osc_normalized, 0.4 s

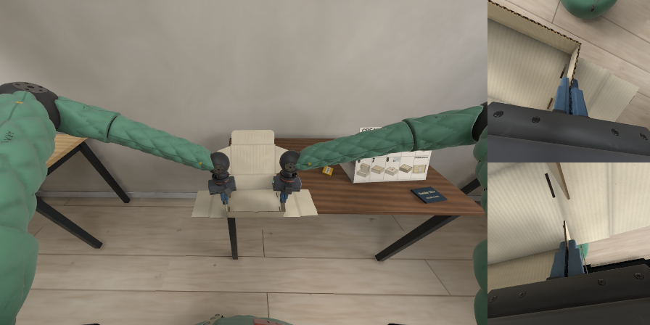R 587 -180 70, -16 2 -99, -4 -100 -1, 2. L 581 83 70, -14 -7 -99, -19 98 -4, 2. Base. Head 0 41. Camera 149 -1 694, 74 0 -67, 0 -100 0

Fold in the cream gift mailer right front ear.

[-0.015, 0.108, -0.006, -0.109, -0.010, 0.437, 1.00, 0.000, 0.000, 0.000, 0.000, 0.000, 0.000, 1.00, 0.000, 0.000, 0.000, 0.000, 0.000]
